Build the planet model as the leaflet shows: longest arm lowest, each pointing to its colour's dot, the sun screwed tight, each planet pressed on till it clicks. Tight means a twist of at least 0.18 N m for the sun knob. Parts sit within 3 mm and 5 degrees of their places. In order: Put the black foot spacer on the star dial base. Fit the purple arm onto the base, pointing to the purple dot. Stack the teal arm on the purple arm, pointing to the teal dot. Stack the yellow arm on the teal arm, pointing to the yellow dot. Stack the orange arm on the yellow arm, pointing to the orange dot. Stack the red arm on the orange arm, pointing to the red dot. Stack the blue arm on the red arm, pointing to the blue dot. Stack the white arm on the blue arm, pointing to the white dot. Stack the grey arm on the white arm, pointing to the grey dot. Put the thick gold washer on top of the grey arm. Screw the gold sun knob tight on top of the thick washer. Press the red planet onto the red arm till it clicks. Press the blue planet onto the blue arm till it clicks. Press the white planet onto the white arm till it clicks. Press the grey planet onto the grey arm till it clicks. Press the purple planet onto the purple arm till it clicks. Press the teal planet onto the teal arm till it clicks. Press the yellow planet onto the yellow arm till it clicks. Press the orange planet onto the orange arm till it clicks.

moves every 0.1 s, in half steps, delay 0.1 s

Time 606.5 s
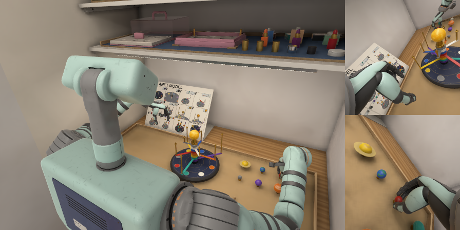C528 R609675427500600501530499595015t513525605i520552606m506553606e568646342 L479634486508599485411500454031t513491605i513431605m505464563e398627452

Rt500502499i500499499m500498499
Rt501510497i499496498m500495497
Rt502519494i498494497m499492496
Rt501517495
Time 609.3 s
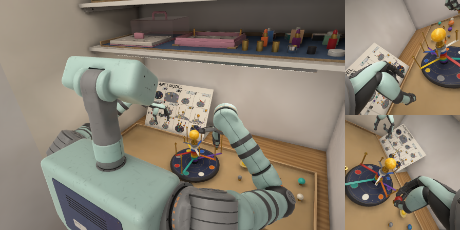C528 R535630427500600500507500600008t513529604i521548605m504551605e569634358 L479634486508599485411500454031t513491605i513431605m505464563e398627452

R413492521499492503500e463486553
R417496528501492502500e455492555
R417498532501492502500t501519493m500488495e450496553
R419498536501494502500e443496550
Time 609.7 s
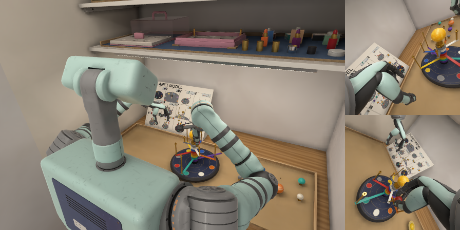C528 R516629433499600499502501600008t513529604i521548605m504551605e562630370 L479634486508599485411500454031t513491605i513431605m505464563e398627452

R425500542501492502500e437500547
R432506547501492502500e446492539
R446514546501494502500e471478530
R463516541503496501500e488472520
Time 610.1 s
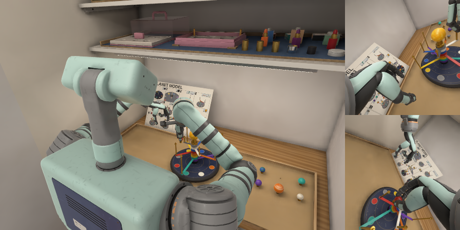C528 R499631443499600498497502600007t513529604i521548605m504550606e550628380 L479634486508599485411500454031t513491605i513431605m505464563e398627452

R481514527e497480511
R491510512e500490504
R497506502
Rt499512496i497494498m501491496
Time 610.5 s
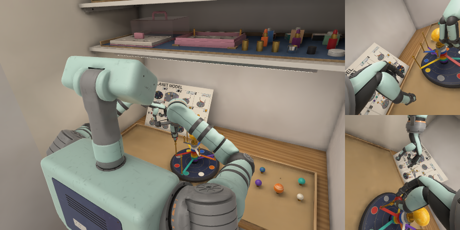C528 R495634449499600499495501600007t513529604i521547605m504550606e548623383 L479634486508599485411500454031t513491605i513431605m505464563e398627452

hold
hold
hold
hold
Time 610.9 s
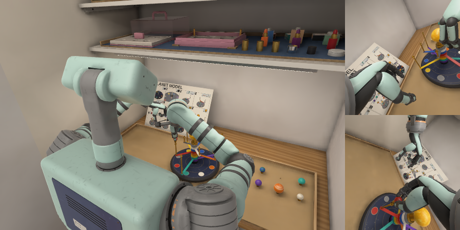C528 R495635449499600499495501600008t512528604i519548605m505551606e548623383 L479634486508599485411500454031t513491605i513431605m505464563e398627452

R503498496
hold
R503496496
hold
hold
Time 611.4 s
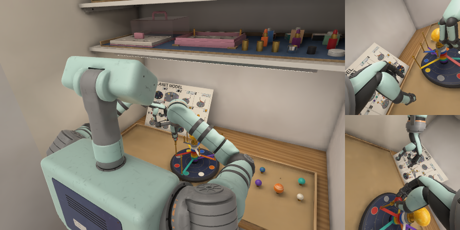C528 R495635449498600499495501600008t512528604i519548605m505551606e549623383 L479634486508599485411500454031t513491605i513431605m505464563e398627452

R500498496501500497500
hold
R499496494504500495500
R498496492505500493500
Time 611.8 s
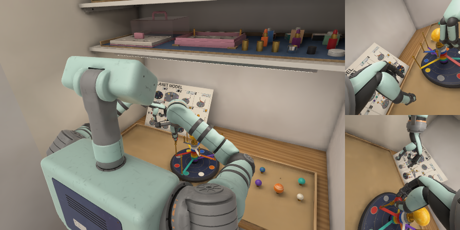C528 R495635449500600500495500600008t512528604i519548605m505551606e548623383 L479634486508599485411500454031t513491605i513431605m505464563e398627452

R498498492505500493500
R499498494504500495500
R499498494503500496500
hold
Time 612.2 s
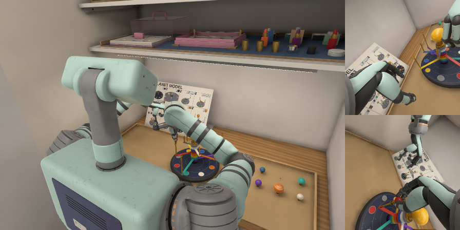C528 R495635448505600503495497600008t512528604i519548605m505551606e548623383 L479634486508599485411500454031t513491605i513431605m505464563e398627452

hold
Rt502514495i499495498
hold
hold
R500496496501500502500
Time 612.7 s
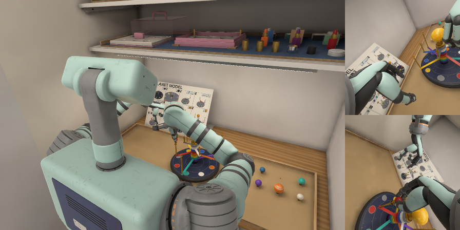C528 R495635448506600504495497600008t512528604i519548605m505551606e548623383 L479634486508599485411500454031t513491605i513431605m505464563e398627452

R499496494502500503500
R500496496505500504500
hold
R502498495
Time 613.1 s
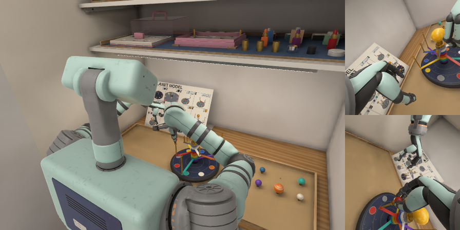C528 R494635447504600505495495600008t512528604i519548605m505551606e549624383 L479634486508599485411500454031t513491605i513431605m505464563e398627452

R500500496
R501500497
hold
R501500497
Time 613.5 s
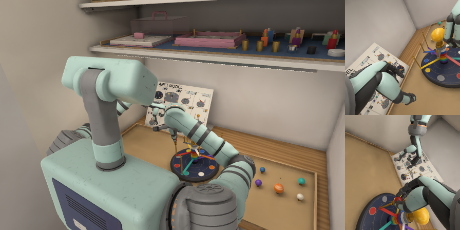C528 R494635447503600506495495600008t512528604i519548605m505551606e549624382 L479634486508599485411500454031t513491605i513431605m505464563e398627452

hold
R500500496
R500500496
R501500497
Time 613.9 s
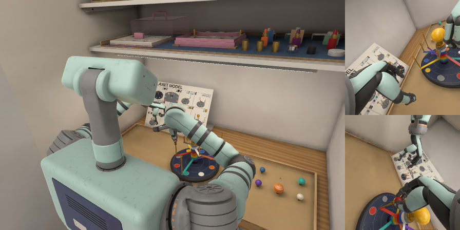C528 R494636447503600506495495600008t512528604i519548605m505551606e549625382 L479634486508599485411500454031t513491605i513431605m505464563e398627452

R501500497
R501500497
R501500497
R501500497
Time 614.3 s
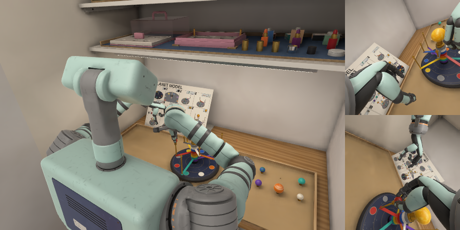C528 R494636447503600506495495600008t512528604i519548605m505551606e549625382 L479634486508599485411500454031t513491605i513431605m505464563e398627452

hold
Rt501515494i499494497m500490494
Rt500513495i499495498m500491495
hold
R500498496
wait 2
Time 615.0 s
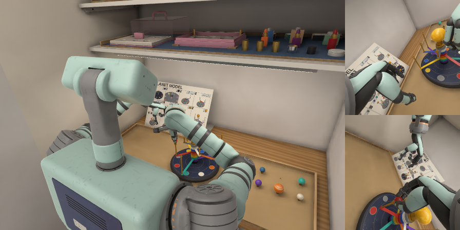C528 R494637447503600506495495600008t512528604i520548605m505551605e549625382 L479634486508599485411500454031t513491605i513431605m505464563e398627452

hold
hold
hold
R501496497
R501494497
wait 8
Rt500507498i499498499m500495498
Rt501500500i500499500m500499500
Rt500499500i500501500m500501500
Rt500498500i500502500m500502500
Rt500498500i500503500m500502500
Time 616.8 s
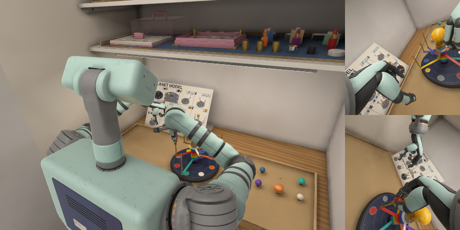C528 R494636447503600506495495600011t512526604i520549605m505552606e549625382 L479634486508599485411500454031t513491605i513431605m505464563e398627452

Rt500498500i500503500m500503500
Rt500492500i500511500m500509499
Rt500490500i500513500m500511499
hold
hold
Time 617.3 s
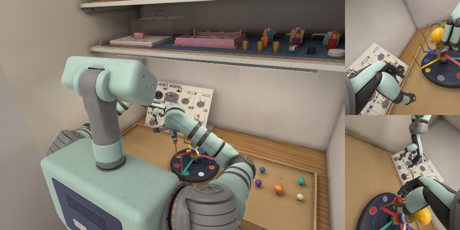C528 R494636447503600506495495600026t512520604i520558605m505560605e549625382 L479634486508599485411500454031t513491605i513431605m505464563e398627452

Rt501498500m500501500
hold
hold
hold
R501490497
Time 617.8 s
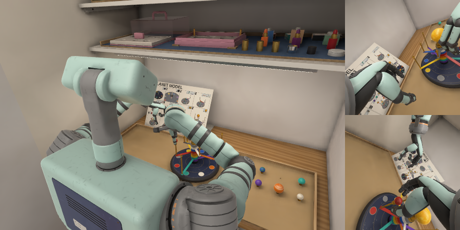C528 R494636447503600506495495600036t513515604i520564605m505564605e549625382 L479634486508599485411500454031t513491605i513431605m505464563e398627452

R500478496
R508466486
R523460471498502501500
R542466456498504501500
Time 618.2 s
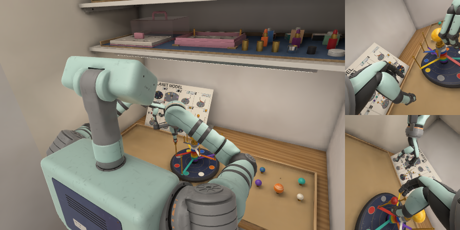C528 R496631446503600506496495600036t513515604i520564605m505564605e550623383 L479634486508599485411500454031t513491605i513431605m505464563e398627452

R559480446498506501500
R570490445498506501500e555504455
R576494451498506501500e554508449
R578498459497506499500e552508446
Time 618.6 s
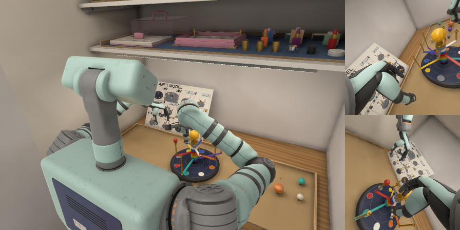C528 R509628435502600505500495600036t513515604i520564605m505564605e561621375 L479634486508599485411500454031t513491605i513431605m505464563e398627452

R580498462497506499500e547508444
R580498467498506501500e543510442
R582500470498506501500e538512440
R585506476497506499500e530516442
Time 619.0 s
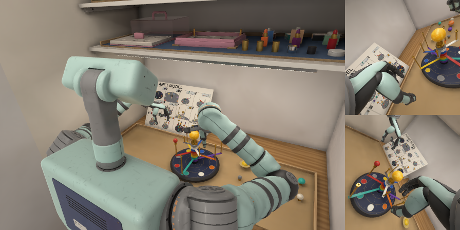C528 R527628428502600504504496600036t513515604i520564605m505564605e572623363 L479634486508599485411500454031t513491605i513431605m505464563e398627452

R585510484497506499500e521520447
R584516494498506501500e513524454
R584520499498506501500e507526459
R583522502500506500500e502524467
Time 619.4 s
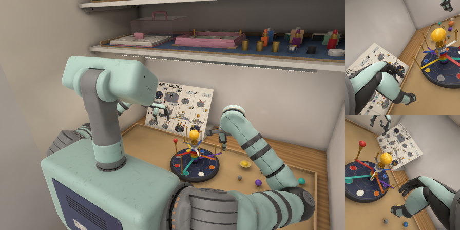C528 R546631426501600502508497600036t513515604i520564605m505564605e577627350 L479634486508599485411500454031t513491605i513431605m505464563e398627452

R581524505499506498500e499522473
R578526509499506498500e495520482
R578530512500508500500
R576534517500508500500
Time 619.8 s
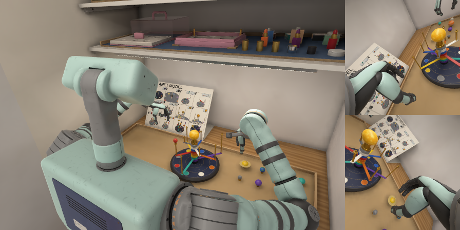C528 R564637428501600501513499599036t513515604i520564605m505564605e577632344 L479634486508599485411500454031t513491605i513431605m505464563e398627452

R573534521500508500500
R569536525500508500500
R566542527500506500500
R559550524499506498500
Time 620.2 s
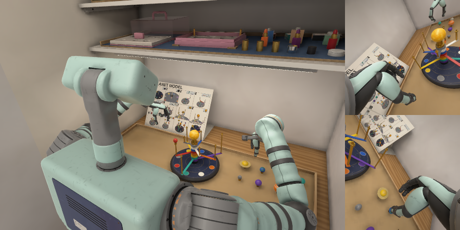C528 R581646433499600500518500598036t513515604i520564605m505564605e576635343 L479634486508599485411500454031t513491605i513431605m505464563e398627452

R554558518
R542560509502504499500
R522558499
R509546495
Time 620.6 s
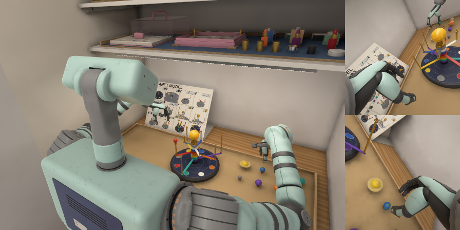C528 R592659436499600500522500598036t513515604i520564605m505564605e574637345 L479634486508599485411500454031t513491605i513431605m505464563e398627452

R503530494
R500514496
R499504498
hold
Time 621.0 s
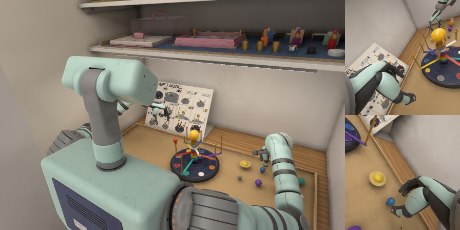C528 R593666435499600500522500598036t513515604i520564605m505564605e572640343 L479634486508599485411500454031t513491605i513431605m505464563e398627452

hold
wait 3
R497496499
hold
R496496497
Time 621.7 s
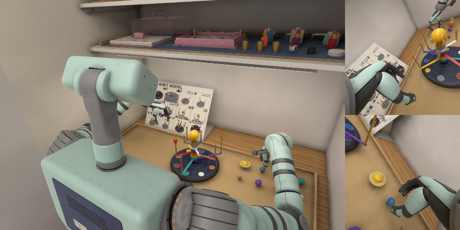C528 R593666436500600500522500598036t513515604i520564605m505564605e572641343 L479634486508599485411500454031t513491605i513431605m505464563e398627452

hold
hold
R502502499
R503508501
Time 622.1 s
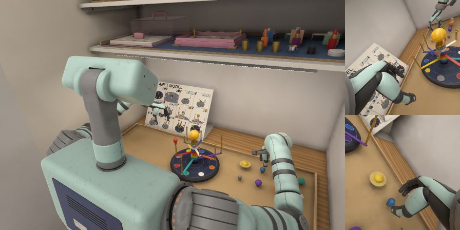C528 R592666436500600500522500598036t513515604i520564605m505564605e572641343 L479634486508599485411500454031t513491605i513431605m505464563e398627452

R500518500
R500528500
R500528500
R499522498
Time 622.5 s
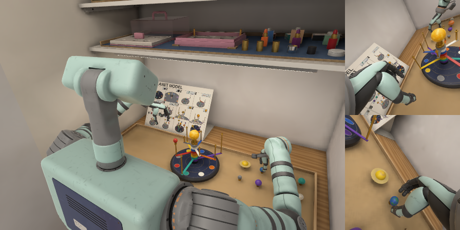C528 R593671436499600500522500598036t513515604i520564605m505564605e571642343 L479634486508599485411500454031t513491605i513431605m505464563e398627452

R499514498
R499508498
hold
hold
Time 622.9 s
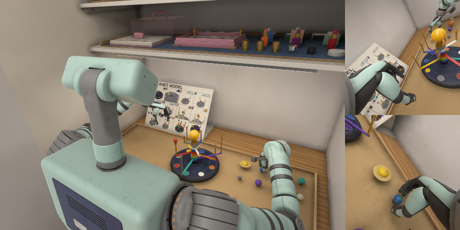C528 R593675436500600500522500598036t513515604i520564605m505564605e570643343 L479634486508599485411500454031t513491605i513431605m505464563e398627452

hold
Rt500505500i500496500m500496500
hold
R497498499t500505500m500496500
Rt500504500i500496500m500496500
Rt500504500m500496500
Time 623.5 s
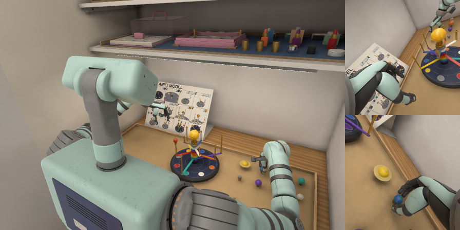C528 R593675436500600500522500598028t513520604i520560605m505560605e570643343 L479634486508599485411500454031t513491605i513431605m505464563e398627452

Ri500497500m500496500
Rt500503500i500496500m500496500
Rt500504500m500496500
Ri500496500m500496500
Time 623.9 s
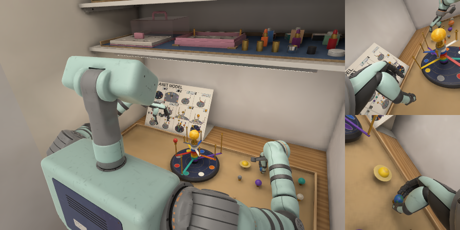C528 R593675436500600500522500598020t513523604i520556605m505555605e570643343 L479634486508599485411500454031t513491605i513431605m505464563e398627452

Rt500499500i500498500m500501500
Rt500506498m500498499
Rt501514496i499496499m500495498
Rt502520494i499493498m500491497
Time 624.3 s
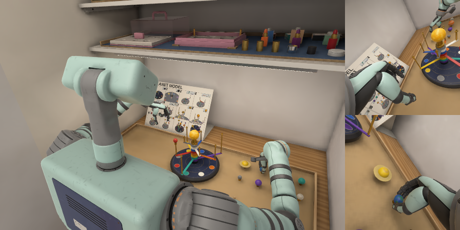C528 R593675436500600500522500598018t513524604i520555605m505555605e570643343 L479634486508599485411500454031t513491605i513431605m505464563e398627452

Rt501517494i499492497
Rt501517494i499491497m500491496
Rm500490496
R499496498
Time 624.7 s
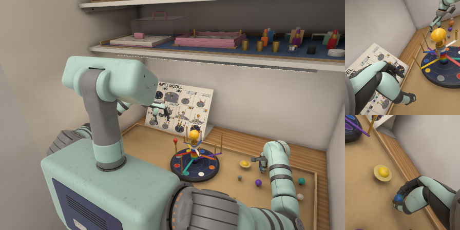C528 R593675436500600500522500598015t513526604i520554605m505554605e570643343 L479634486508599485411500454031t513491605i513431605m505464563e398627452

hold
hold
hold
R499484498
R497468499
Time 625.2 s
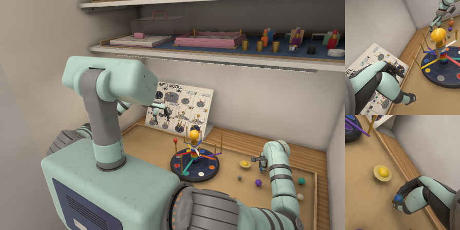C528 R593675436500600500522500598015t513526604i520554605m506554605e570643343 L479634486508599485411500454031t513491605i513431605m505464563e398627452

R494446501500498500500
R486426503500496500500e509480516
R471420509502492499500
R456426515502490499500
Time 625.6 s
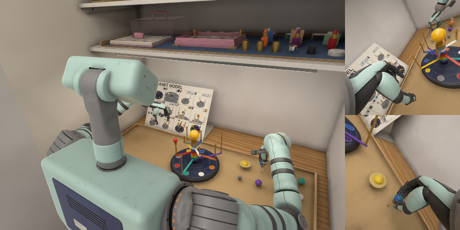C528 R591664437500600501520499598015t513526604i520554605m506554605e572640345 L479634486508599485411500454031t513491605i513431605m505464563e398627452

R447432520502488499500
R442436523503486501500
R438442525503486501500
R437446526503486501500
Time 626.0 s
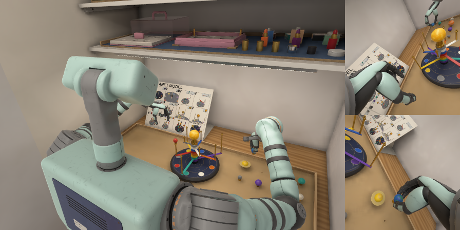C528 R580649442500600502511498599015t513526604i520554605m506554605e573635351 L479634486508599485411500454031t513491605i513431605m505464563e398627452

R435450527503486501500
R433452528503486501500
R433454528503486501500
R432456531503486501500
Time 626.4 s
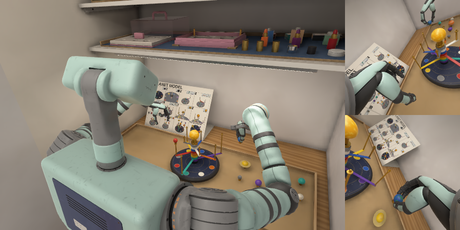C528 R566638448500600504501496600015t513526604i520554605m506553605e571630359 L479634486508599485411500454031t513491605i513431605m505464563e398627452

R431462532503488501500e472480548
R427468534503488501500e466484549
R428478536503488501500
R427490538503486501500t502516494i498491497
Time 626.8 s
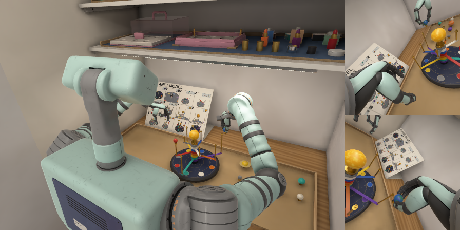C528 R550630456500600506491494599015t513526604i520554605m506553605e565626369 L479634486508599485411500454031t513491605i513431605m505464563e398627452

R428500540504486503500
R430508539504486503500
R441514533503490501500
R453516526503496501500
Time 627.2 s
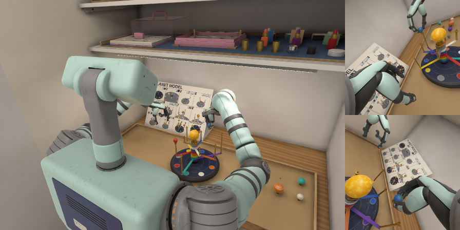C528 R534631466498600507480493598015t514526604i520554605m506553605e557624378 L479634486508599485411500454031t513491605i513431605m505464563e398627452

R469514515503498501500
R485510506
R496506500
hold
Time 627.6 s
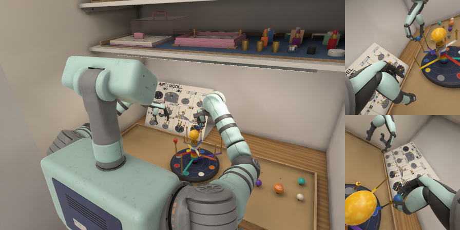C528 R527634471498600508478492597015t514526604i520554605m506553605e552624381 L479634486508599485411500454031t513491605i513431605m505464563e398627452

hold
hold
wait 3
R502496495
hold
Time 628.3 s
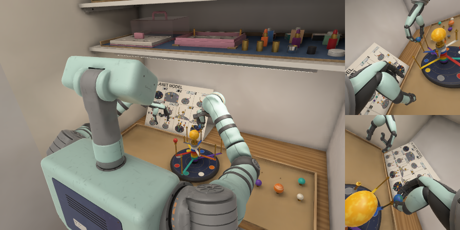C528 R527635471498600508478492597015t514526604i520554605m506553605e552624381 L479634486508599485411500454031t513491605i513431605m505464563e398627452

hold
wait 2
R501498497499500498500
R501496497498500497500
R500496496
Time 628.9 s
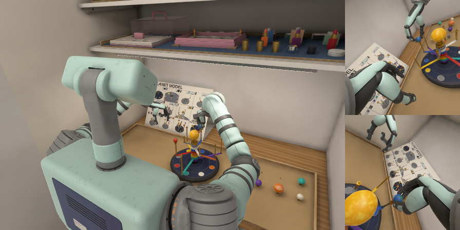C528 R527635470498600507478493597015t514526604i520554605m506553605e552624381 L479634486508599485411500454031t513491605i513431605m505464563e398627452

hold
hold
R501498497
R501500497
hold
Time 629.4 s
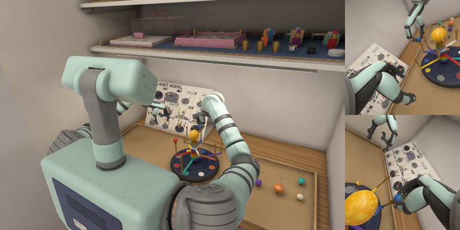C528 R527635470499600507478493597015t514526604i520554605m506553605e551624381 L479634486508599485411500454031t513491605i513431605m505464563e398627452

R500500496t500516495m499492497
R500500496
R501500497
R501500497
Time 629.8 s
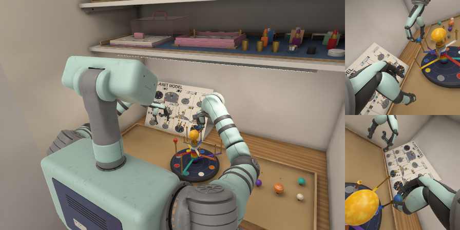C528 R527636470499600507478493597015t514526604i520554605m505553605e551624381 L479634486508599485411500454031t513491605i513431605m505464563e398627452

R503502496
hold
R500500496
hold
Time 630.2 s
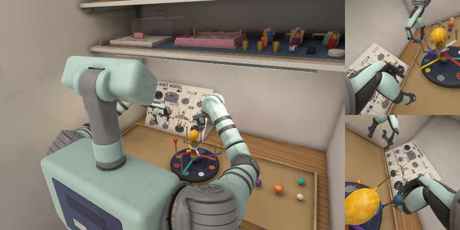C528 R527636470499600507478493597015t513526604i520554605m505553605e551625381 L479634486508599485411500454031t513491605i513431605m505464563e398627452

R501500497
hold
hold
R500496496
hold
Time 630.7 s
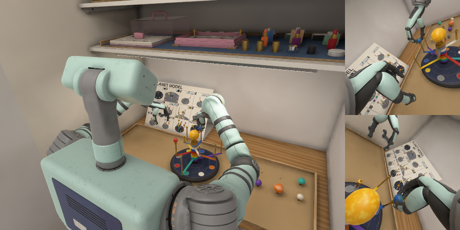C528 R527637470499600507478493597015t513526604i520554605m505553605e551625381 L479634486508599485411500454031t513491605i513431605m505464563e398627452

R501496497
R501494497
hold
hold
hold
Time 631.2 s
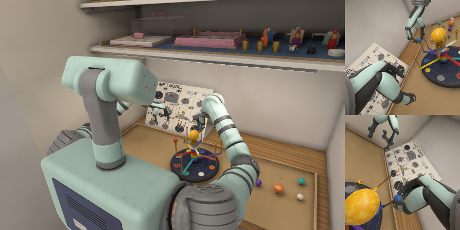C528 R527636470499600507478493597016t513525604i520554605m505553605e551625381 L479634486508599485411500454031t513491605i513431605m505464563e398627452

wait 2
Rt500508498i500496499m500496499
Rt500501500i500500501m500499500
Rt500499500i500501500m500501500
Rt500499500i500502500m500502500
Rt500498499i500502499m500502499
Rt500498500i500503500m500503500
Rt500491500i500508500m500508500
Rt500492500i500506500m500508500
Ri500505500
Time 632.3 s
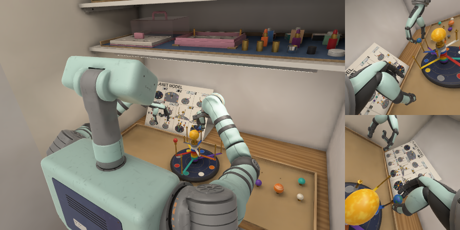C528 R527636470499600507478493597027t513519604i520560605m505559605e551625381 L479634486508599485411500454031t513491605i513431605m505464563e398627452

hold
hold
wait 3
R500490496
R500478496
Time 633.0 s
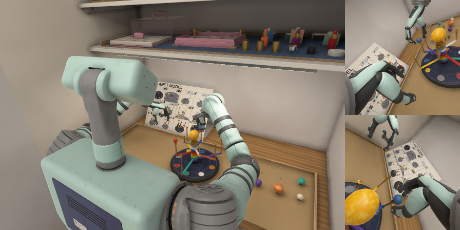C528 R527636470499600507478493597035t513515604i520563605m505563605e551625381 L479634486508599485411500454031t513491605i513431605m505464563e398627452

R508466493498504501500
R521454488494512501500
R534458479493518499500
R549476468493524499500
